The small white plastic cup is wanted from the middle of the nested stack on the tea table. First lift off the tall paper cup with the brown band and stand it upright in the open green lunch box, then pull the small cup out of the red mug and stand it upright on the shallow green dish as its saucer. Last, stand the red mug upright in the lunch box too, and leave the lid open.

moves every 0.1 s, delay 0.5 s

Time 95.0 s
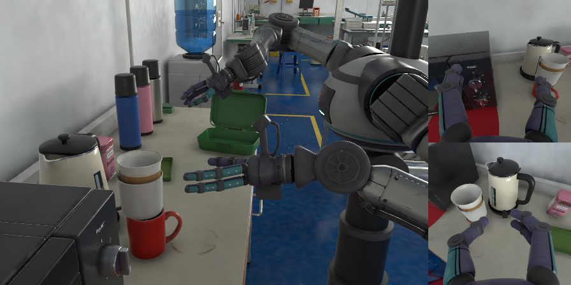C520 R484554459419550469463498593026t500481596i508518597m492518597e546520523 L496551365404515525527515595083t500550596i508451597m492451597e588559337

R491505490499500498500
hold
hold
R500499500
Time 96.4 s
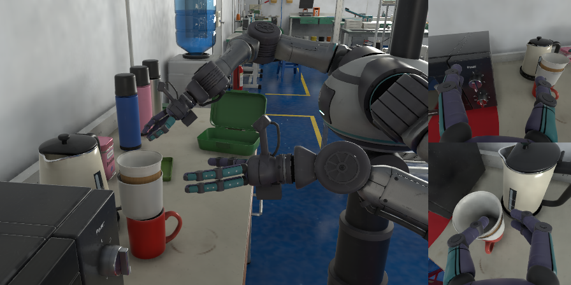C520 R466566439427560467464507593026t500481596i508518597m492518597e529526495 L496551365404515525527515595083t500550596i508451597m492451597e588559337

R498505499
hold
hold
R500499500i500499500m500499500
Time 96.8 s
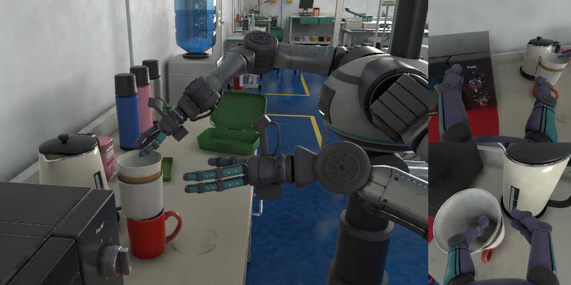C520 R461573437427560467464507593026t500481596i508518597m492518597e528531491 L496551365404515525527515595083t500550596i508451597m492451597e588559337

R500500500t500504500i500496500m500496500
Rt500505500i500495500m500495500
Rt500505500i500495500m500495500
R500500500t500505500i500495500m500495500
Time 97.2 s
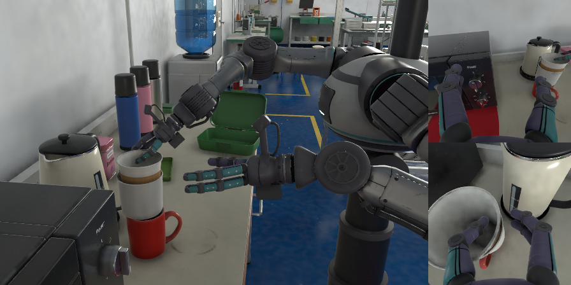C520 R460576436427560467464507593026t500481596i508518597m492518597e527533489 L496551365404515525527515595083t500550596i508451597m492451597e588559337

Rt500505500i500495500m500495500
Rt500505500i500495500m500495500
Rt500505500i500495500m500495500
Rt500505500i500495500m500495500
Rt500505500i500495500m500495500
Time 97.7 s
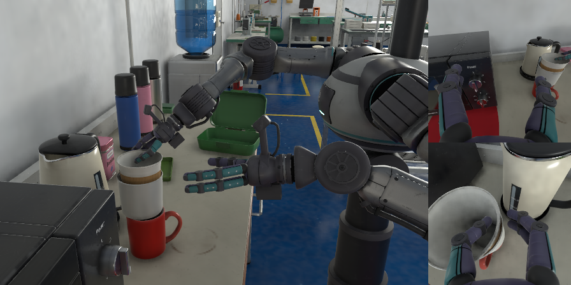C520 R460576436427560467464507593016t500486596i508514597m492514597e527533489 L496551365404515525527515595083t500550596i508451597m492451597e588559337

Rt500505500i500494500m500494500
Rt500502499i500498499m500498499
Rt500506496i500495497m500496497
Rt500510494i500493496m500493496
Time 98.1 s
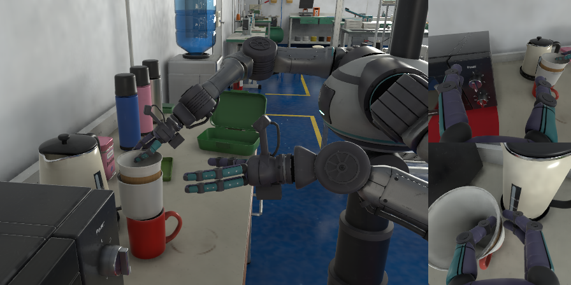C520 R460576436427560467464507593005t500492596i508508597m492508597e527533489 L496551365404515525527515595083t500550596i508451597m492451597e588559337

Rt500511494i500492496m500492496
R500498500
R500491500
R500481500
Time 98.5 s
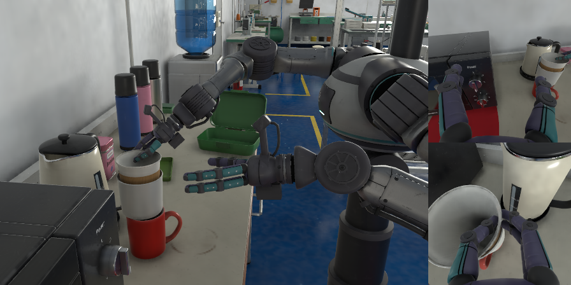C520 R460576436427560467464507593000t500494597i508505597m492505597e527533489 L496551365404515525527515595083t500550596i508451597m492451597e588559337

R501470500e502484503
R501462501e503481504
R502459504500501500500
R505460508500502500500
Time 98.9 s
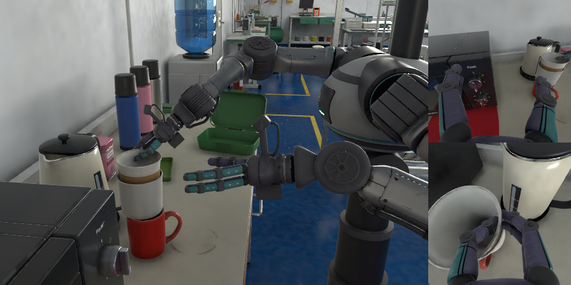C520 R459574436427560467464507593000t500495595i508505596m492505596e527532489 L496551365404515525527515595083t500550596i508451597m492451597e588559337

R512474520500505500500
R519489534500509500500
R523498541500512500500
R525502542499515500500
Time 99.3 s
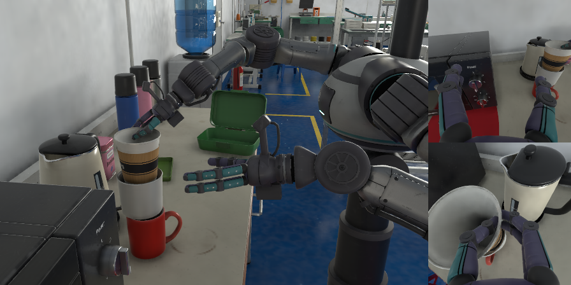C520 R460562437427560467464507593000t500495595i508505596m492505596e528526490 L496551365404515525527515595083t500550596i508451597m492451597e588559337

R525504543499516500500
R525504543500515500500e518501532
R526505544500514499500
R525505544500514499500
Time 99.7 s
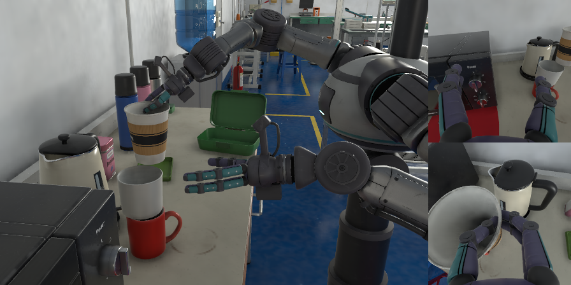C520 R466552448424560475474507596000t500495595i508505596m492505596e533517499 L496551365404515525527515595083t500550596i508451597m492451597e588559337

R525505544500514500500
R525505544500514500500
R525505544500514500500
R525505544500514500500
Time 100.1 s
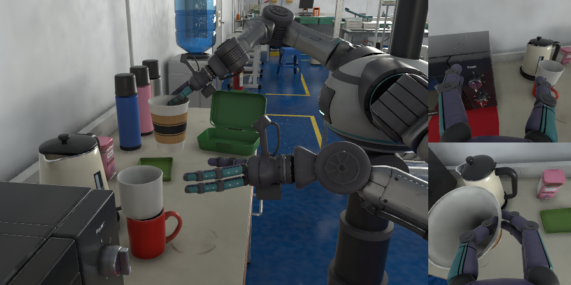C520 R477554467420559492496508600000t500495595i508505596m492505596e540516513 L496551365404515525527515595083t500550596i508451597m492451597e588559337

R525505543500514500500
R525504543500514500500
R525504544499514500500
R525505544499514500500
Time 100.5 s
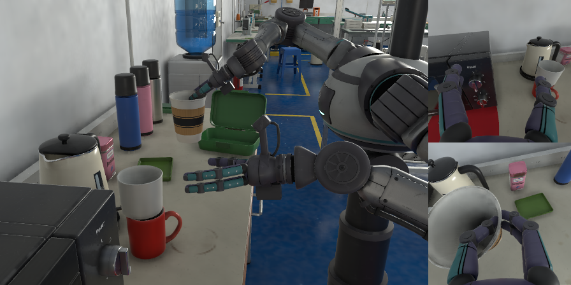C520 R488556486420560509518508598000t500495595i508505596m492505596e551517526 L496551365404515525527515595083t500550596i508451597m492451597e588559337

R525505544500514500500
R525504544500514500500
R525504544500515500500
R524505544500515500500
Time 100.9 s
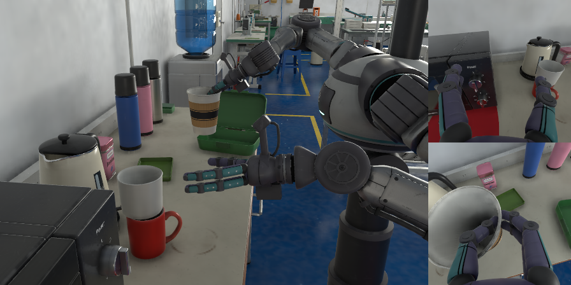C520 R501559508424559527540509591000t500495595i508505596m492505596e569524538 L496551365404515525527515595083t500550596i508451597m492451597e588559337

R524507544500514500500
R524509543500514500500e531523495
R524514542500514500500
R523520540500513500500
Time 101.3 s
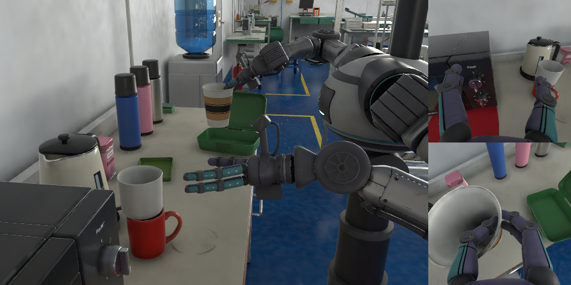C520 R512561528432560543559510580000t500495595i508505596m492505596e586535542 L496551365404515525527515595083t500550596i508451597m492451597e588559337

R521526537500512500500
R519531534500511500500
R517534530500509500500
R514532526500508500500
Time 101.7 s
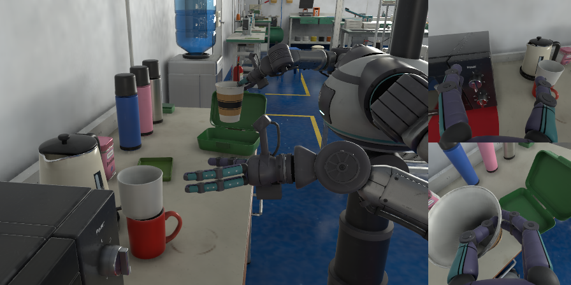C520 R522564545441560554573510568000t500495595i508505596m492505596e597544541 L497551365404515525527515595083t500550596i508451597m492451597e588559337

R511525520500506500500
R507516513500504500500
R503508506
R501502501500501500500
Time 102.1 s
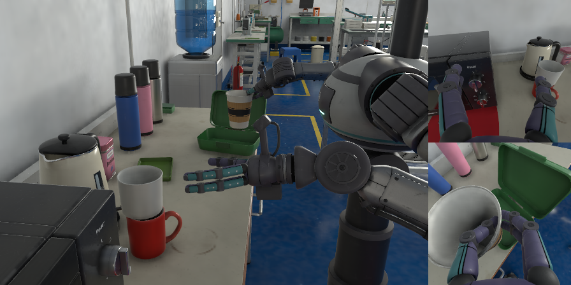C520 R531577561451560564584510554000t500495595i508505596m492505596e607550538 L497551365404515525527515595083t500550596i508451597m492451597e588559337

hold
hold
R499505498501500501500
R499511497
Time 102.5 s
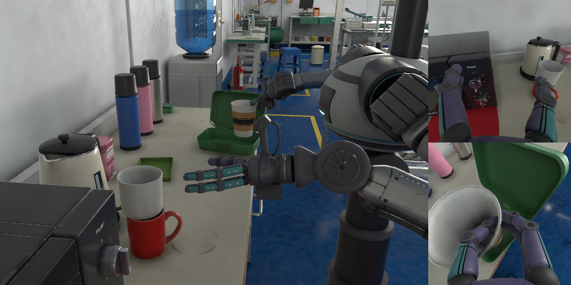C520 R535586568457560567588510547000t500495595i508505596m492505596e609552536 L497551365404515525527515595083t500550596i508451597m492451597e588559337

R500518498
R500522499
R500521500
R500517500
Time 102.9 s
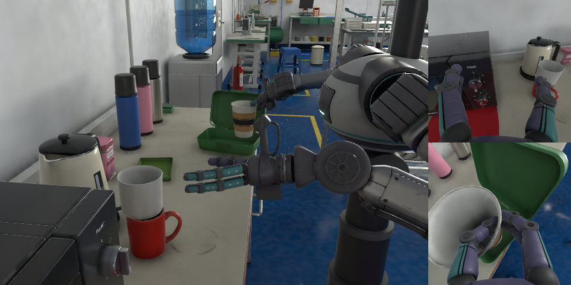C520 R535587568457559568588511547000t500495595i508505596m492505596e609553536 L497551365404515525527515595083t500550596i508451597m492451597e588559337

R500513500
R500509500
hold
R500501499
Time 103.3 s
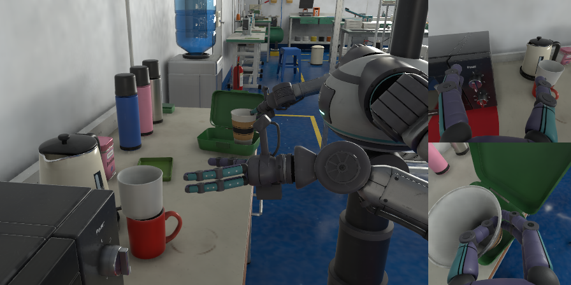C520 R535595568457559568588511547000t500495595i508505596m492505596e607553537 L497551365404515525527515595083t500550596i508451597m492451597e588559337

hold
hold
R500499500t500507497i500494497m500494497
Rt500502499i500498499m500498499
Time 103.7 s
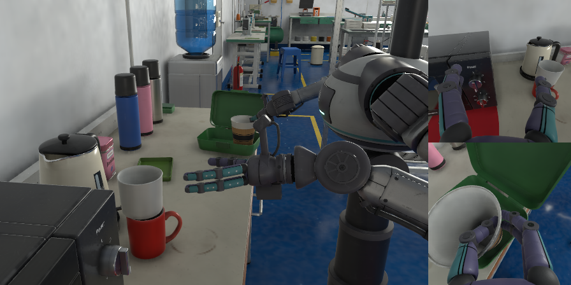C520 R535600568457559568588511547000t500495595i508505596m492505596e605553537 L496551365404515525527515595083t500550596i508451597m492451597e588559337

Rt500499500i500501500m500501500
hold
Rt500499500i500501500m500501500
Ri500501500m500501500
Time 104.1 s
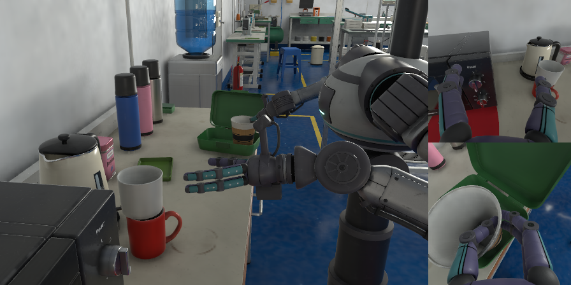C520 R535600568457559568588511547000t500495595i508505596m492505596e605553537 L496551365404515525527515595083t500550596i508451597m492451597e588559337

Rt500497500i500503500m500503500
Rt500493500i500507500m500506500
Rt500490500i500510500m500510500
Rt500491500i500509500m500509500
R501494498t500494500
R503486495
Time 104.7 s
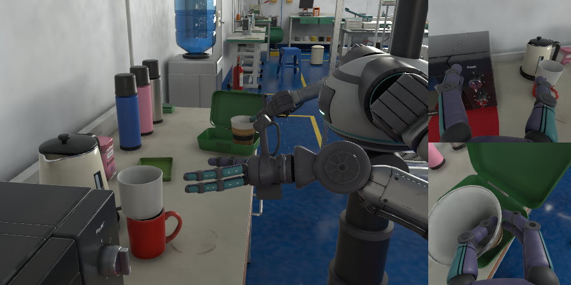C520 R535600568457559568588511547003t500493596i508507597m492507597e605553537 L496551365404515525527515595083t500550596i508451597m492451597e588559337

R504479489501499500500i500502500m500502500
R503474482501497500500t500499500
R495477473500494500500
R484485463500489500500
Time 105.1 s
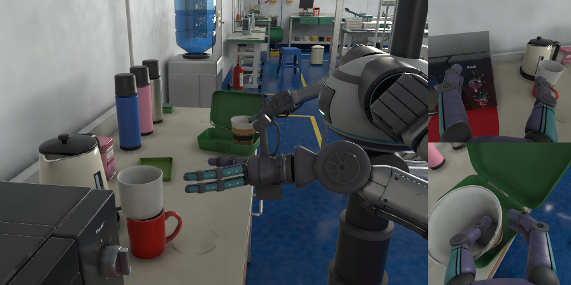C520 R535600567457559568588511547021t500483596i508516597m492516597e605553537 L496551365404515525527515595083t500550596i508451597m492451597e588559337

R477491458501486500500
R475494456501485500500
R475494455501484500500
R475494455500484499500
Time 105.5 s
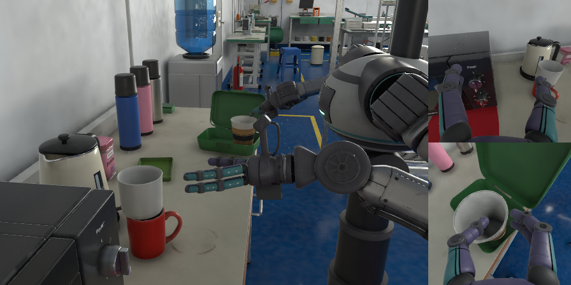C520 R536590561454559567586510550025t500481596i508518597m492518597e610553536 L497551365404515525527515595083t500550596i508451597m492451597e588559337

R475494455500485499500
R475494456501485500500
R475494456501485500500
R475494455500485499500
